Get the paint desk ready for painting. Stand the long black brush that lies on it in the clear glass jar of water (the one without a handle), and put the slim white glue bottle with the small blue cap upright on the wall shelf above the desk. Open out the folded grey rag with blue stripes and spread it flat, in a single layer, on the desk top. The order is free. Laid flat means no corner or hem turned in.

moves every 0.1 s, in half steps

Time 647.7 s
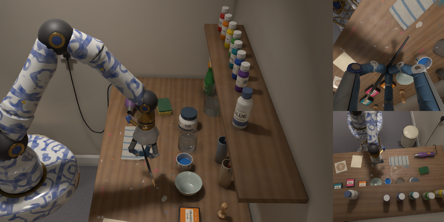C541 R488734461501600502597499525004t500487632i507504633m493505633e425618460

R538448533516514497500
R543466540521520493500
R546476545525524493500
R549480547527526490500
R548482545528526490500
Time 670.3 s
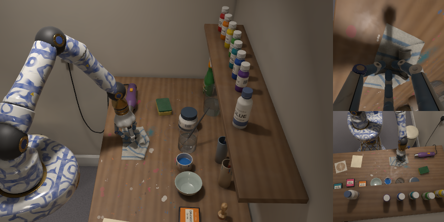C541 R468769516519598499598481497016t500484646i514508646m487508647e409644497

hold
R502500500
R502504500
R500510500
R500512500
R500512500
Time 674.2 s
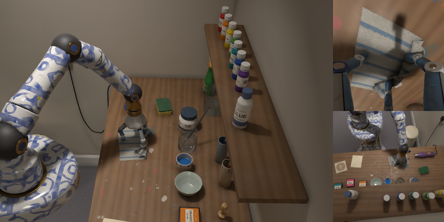C541 R476771515505600500600495497092t500441646i545526646m455526647e421649494

R508502498t500495500i505503500m495503500
R508502500t500497501
R508502500500500500500t500495501i506503500m495503500
R508502498t500499501i503501500m498502500
R506502499t500496500i506503500m494504500
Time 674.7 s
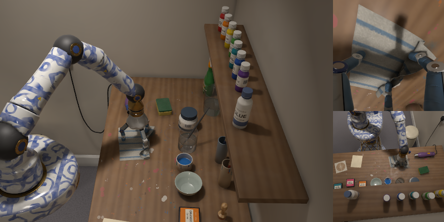C541 R478771515505600500600495497106t500434647i551529646m449529647e423650494

R506502499t500500501i502501500m498502500
R508502500500500500500t500496500i506504500m493504500
R508502500t500500501i502501500m498501500
R508502500t500496500i506504500m494503500
R508502498t500501500i503502500m497501500
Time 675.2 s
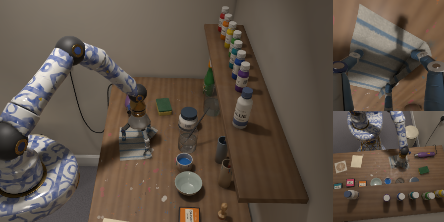C541 R479771515504600500600496497117t500429647i556532647m444532647e424650494

R508502498t500496500i508505500m493504500
R508502498t500500499i505503500m498501500
R508502500t500495499i508505499m493504499
R508502500t500498499i502501499m498501499
R508500500500500500500t500493499i506504499m493504499
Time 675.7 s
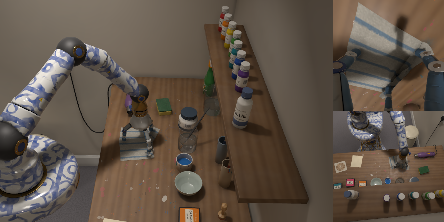C541 R481771515504600500600496497132t500424645i564537646m437536647e425651494

R506500499t500497500i502501500m499501500
R506502499t500494500i507504500m494504500
R506502501t500502501i502501500m499501500
R506504501t500498501i507504499m494503500
R508506500t500501502i502501500m498501500
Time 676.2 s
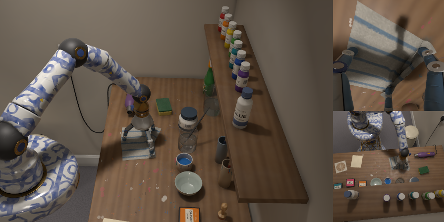C541 R482772515503600500600497497142t500419645i569540646m433539646e426652493

R508506498t500496500i506503498m493504498
R506508499t500500501i500500501m497502499
R506510499t500496497i504502497m492505496
R506510501t500500499i499500500m496502499
R508512500500500498500t500495496i504503496m492505495
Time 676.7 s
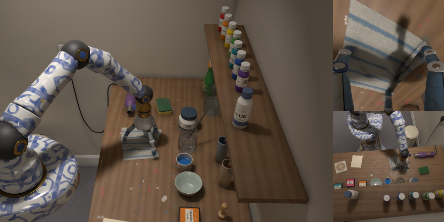C541 R484772515502600500600498497142t500412643i575543644m424544644e428654493

R508510498t500501500i500501499m498502498
R508512498t500497497i505503496m494504495
R506512499t500502501i502501499m498502498
R508512498t500498498i507504495m493505494
R508512500t500501500i505503496m495504495
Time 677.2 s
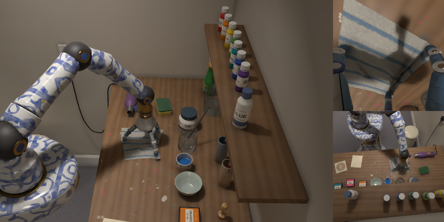C541 R486773515502600500600498497142t500406639i579545641m420546640e429655493

R508514500t500497496i510506491m490506490
R508512498t500501499i506504494m494504494
R508512498t500497496i510506491m491505491
R508510498500500498500t500492493i514508488m488507490
Rt500491492i517510485m485509487
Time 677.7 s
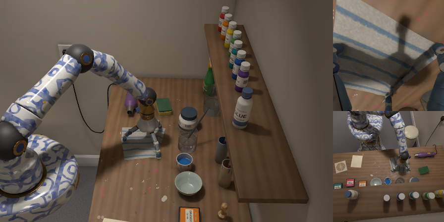C541 R488775515502600500600498497142t500398632i588551634m413551634e431657493

Ri516510485m484509486
Rt500495496i507504492m488507487
Ri495497505m498501498
Rt500495496i494496507m505497506
Rt500495496i496497504m506496506
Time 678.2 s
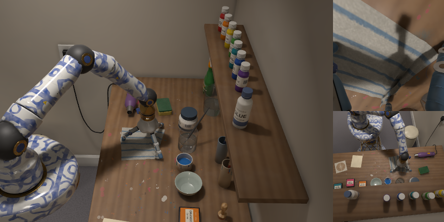C541 R488776515502600500600498497142t500393627i596556629m402557627e431658493

Rt500497499i499500500
hold
Rt500499499i502502496
Ri503502495
Ri503502494m497502496
R502496500i503502493
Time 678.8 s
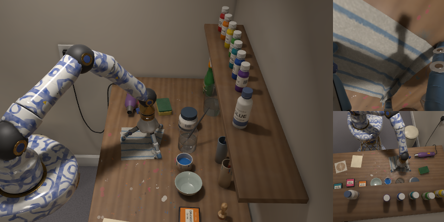C541 R488776515503600500600497497142t500392628i593554632m408553633e431657493

R506490501t500498499i504502491
R514480499t500498499i503501495
R520472496i502501496
R519458494
R516446497t500502502i500500499m499501497
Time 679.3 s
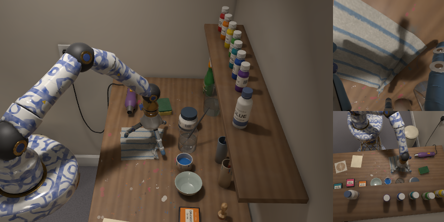C541 R492768514503600500600497497142t500391627i593554632m408553633e431655492

R502434498500502502500t500508507i495497502m504498501
R487428497500504502500t500512510i491495505m508495504e472454492
R475424497500506502500t500511509m507496503
R469428498498506502500t500512509i495497502m504497502
R473444498498506502500t500512508i494496504m506496504
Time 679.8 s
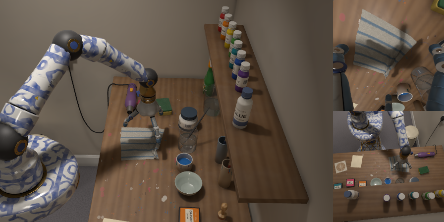C541 R487750513502600500600498493142t500406640i583548638m416548638e425642489

R481464498t500512508i490494508m510494508
R492482500500502502500t500511506i490494508m511494508
R498494500t500509503i490494506m510494506
Rt500508501i488493503m512493503
Ri488493501m511494501
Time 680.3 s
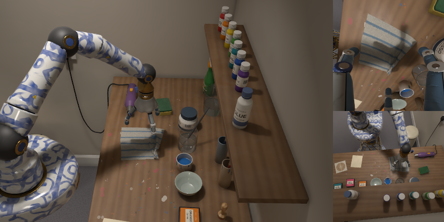C541 R485747513501600500600499492140t500422647i568539647m432539647e422639487

Rt500503500i490494500m510495500
Rt500502500i490494500m510494500
Rt500505500i489494500m511494500
Rt500510500i489494500m511494500
Rt500511500i489494500m511494500
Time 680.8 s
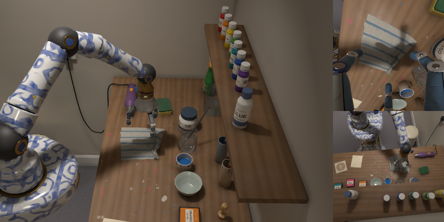C541 R485747513501600500600499492110t500431647i551530646m448530646e422639487

Rt500510500i495497500m505497500
Rt500508500i496498500m504497500
Rt500508500i498499500
Rt500509500
Rt500502500i492496500m508496500
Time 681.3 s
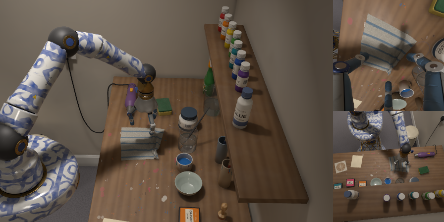C541 R485747513501600500600499492092t500445647i546527646m453527646e422639487

Rt500508500i484491499m516491499
Rt500502500i501500500m500501500
R499502496500498500500t500507500i501500500m499500500
R501508487500494498500t500510500i500499501m501499501
R503518475499486494500t500511500i491495500m509494500
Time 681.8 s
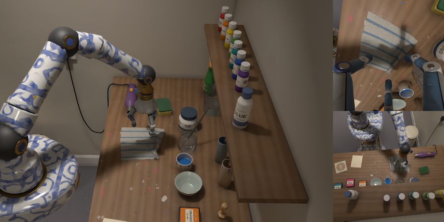C541 R486748512502600500600498495075t500454647i540523647m460523647e422639487

R503530458500478490500t500512500i490494500m510494500
R505538448501472487500t500512500i489494500m511494500
R504540444501470487500t500513500i489494500m511494500
R504534450499474488500t500513500i489494500m511494500
R501524465500482492500t500513500i489494500m511494500
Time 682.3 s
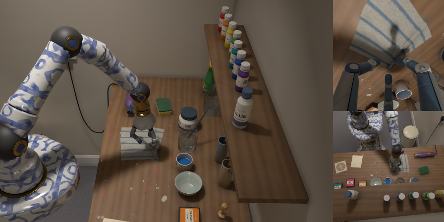C541 R487757499512599502598488518039t500473647i524514647m476514647e426636483

R500514482501490496500t500510499i491495499m509495499
Rt500507498i491495497m509495497
Rt500502500i498499500m502499500
Rt500501500i498499500m501499500
Rt500508497i491495496m509495496
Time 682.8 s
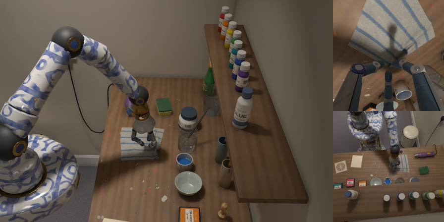C541 R487758498513599503597487521022t500481646i516509646m484509646e427635481

R500502500t500502500i498499500m502499500
R500510500t500506498i493496497m507496497
R500520500t500497502i504502503m496502503
R502530498t500502499i498499499m502499499
R502536498500498498500t500497501i504502502m496502502
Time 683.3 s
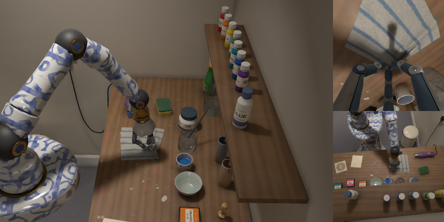C541 R487762498513599503597487521013t500485646i512507645m488507645e429638482

R500536500t500498501
R500530500
R498520500t500499501
R500510500
hold
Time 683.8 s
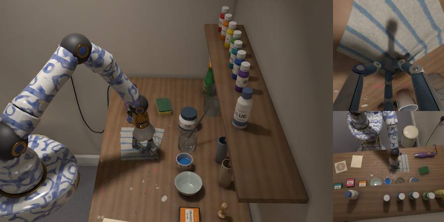C541 R487769498514599502597486521018t500483647i514508646m485508646e432642483

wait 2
R500502500
R500506500
R500510500
R498512500
R498512500
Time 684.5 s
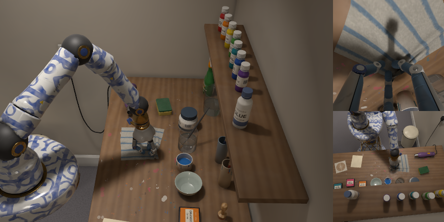C541 R487771498514599503597486521018t500483647i515508646m485508646e433643483

R500512500
R502498500
R502496500
Rt500498501
hold
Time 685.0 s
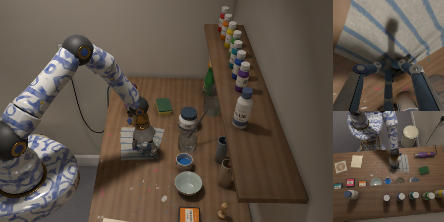C541 R487771498514599503597486521017t500483646i515508646m485508646e433643483

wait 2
R500502500
R500504500t500495501i503502501m497502501
R502504500500500502500
R506502501499500504500t500494501i503502500
R509502502499500506500t500490501i504502500m496502500
R509502502499500504500t500492501i502501500m498501500
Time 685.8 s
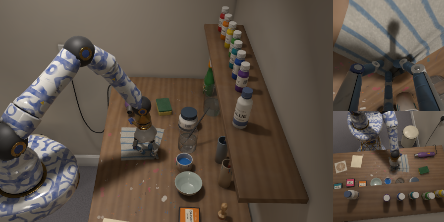C541 R489771498511599502597489522026t500479646i518511647m482510647e434644483

R508502500499500504500t500488501i505503500m495503500
R506502501t500491501i503502500m497502500
R508502500499502504500t500487501i507504500m493504500
R509502502t500491501i503502500m497502500
R509502502500500502500t500487501i507504500m493504500
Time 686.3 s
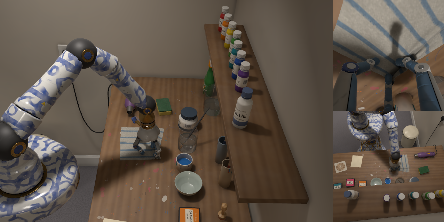C541 R490771499508600501597492521042t500468646i524514647m476514647e435646484

R506502501t500491501i504502500m496502500
R506504501500500502500t500488500i507504500m493504500
R506504501i504503500m496503500
R506504501t500489500i506504500m494504500
R506502501500500500500i505503500m495503500
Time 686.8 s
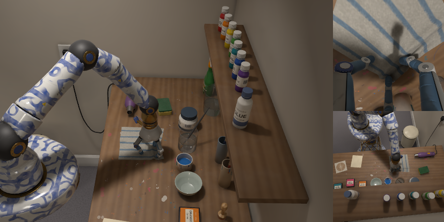C541 R492771499506600501598494521063t500456646i532519647m468519647e437648483

R508502500t500491501i506503500m494503500
R508502500498500500500t500493501i505503500m495503500
R508502500t500492501i506503500m494503500
R507502503500500500500t500494500i505503500m495503500
R506502501t500494500i505503500m495503500
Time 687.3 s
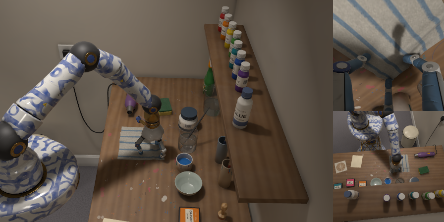C541 R494771499505600500598495521081t500446646i539523647m460523647e437649484

R508502500t500494500i505503500m495503500
R509502502500500500500t500494500i505503500m495503500
R509502502i505503500m495503500
R506502501t500495500i506503500m495503500
R506502501m496502500
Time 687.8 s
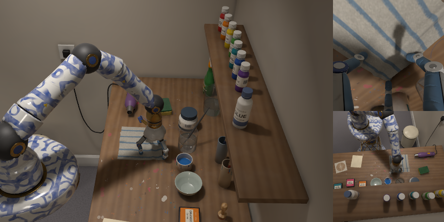C541 R496771500504600500598496521094t500440646i546526647m454526647e439650483

R508502500500500500500t500495500i505503500m495503500
R509502502t500497500
R509500502t500495500i506503500m494503500
R506500501t500499500i503502500m497502500
R506500501t500495500i506504500m494504500
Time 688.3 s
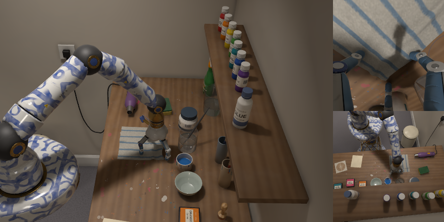C541 R498771500504600500598496521109t500433646i553530647m448530647e440652483

R508500500500500500500t500500499i502501500m498501500
R508502500t500495499i506504499m494504499
R509500502t500499500i502501500m498501500
R507500503t500493500i507504500m493504500
R506500501t500495500i506504500
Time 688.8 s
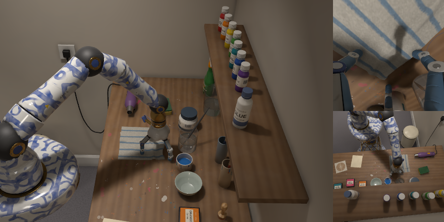C541 R500772501504600500598496522124t500427646i560534647m441535647e440653483

R504500499t500498501i504503500
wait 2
Rt500502501
R502500500
R500492500t500503501
R500480500t500503500
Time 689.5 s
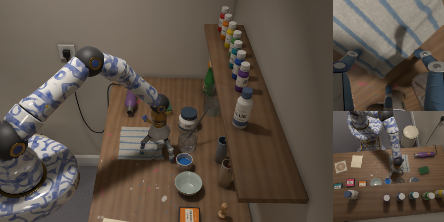C541 R500771500503600500598497521128t500427647i562536647m438536647e441653483

R497462505
R491448508t500497500i504502500m496502500
R480438523500496502500t500490500i508504500m492505500
R465436538500494502500i508504500m492505500
R452436551498492502500t500493500
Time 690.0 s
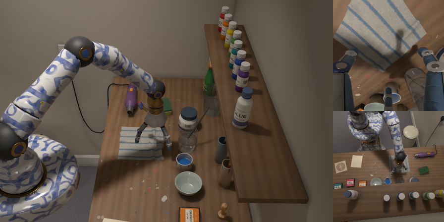C541 R495756506503600501597497524142t500419647i570540647m430541647e434644483

R443436559498492502500i502501500
R440434564498490502500
R439432566501490504500e443470512
R439434566501490504500e447474511
R440436564498492502500e452478506
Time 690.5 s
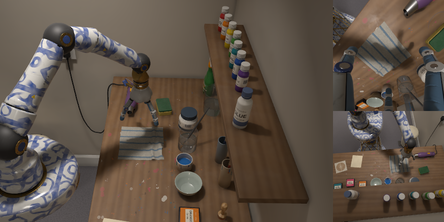C541 R479739523501600501595498533142t500417647i571541647m429541647e420635485

R444440561498492502500e460482504
R449444556498492502500
R460456543500494502500
R473472528500496502500
R488486513
